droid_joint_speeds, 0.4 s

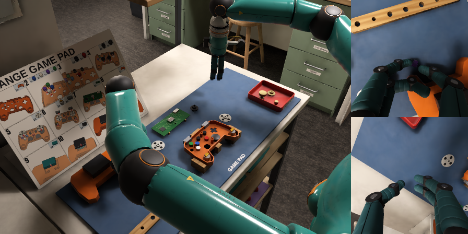R joints 125 64 -91 66 -73 91 80, 629 -285 102, 0 0 -100, -61 79 0, 19, tips 0 -19 146, 12 18 147, -12 17 147. L joints 122 42 -93 58 -69 100 108, 584 153 32, -27 14 -95, 38 92 3, 0, tips 0 27 139, 12 -2 143, -12 22 97. Torso joints 380. Base. Camera 147 525 720, 47 -58 -66, -78 -63 0

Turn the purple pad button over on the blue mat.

[0.00, 0.00, 0.00, 0.00, 0.00, 0.00, 0.00, 0.84, 0.000, 0.000, 0.000, 0.000, 0.000, 0.000, 0.000, 0.000, 0.000, -0.02, 0.00, 0.00, 0.01, -0.01, -0.02, 0.00, 1.00, 0.000, 0.000, 0.000, 0.000, 0.000, 0.000, 0.000, 0.000, 0.000, 0.000, 0.000, 0.000, 0.000]
